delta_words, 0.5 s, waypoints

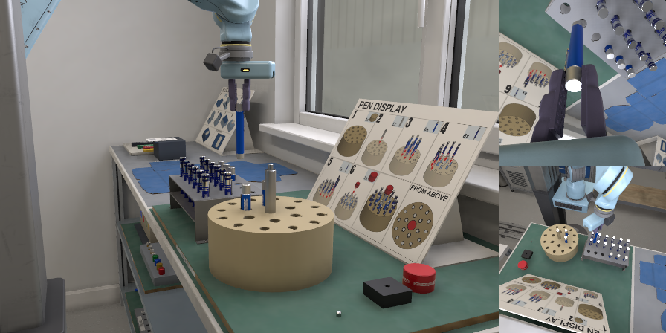R -28 71 980, 0 100 0, -97 0 24, 15. Camera 350, 0 20 98, 100 0 0

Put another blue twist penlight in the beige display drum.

R right 10 near 58 cw 35 close 5
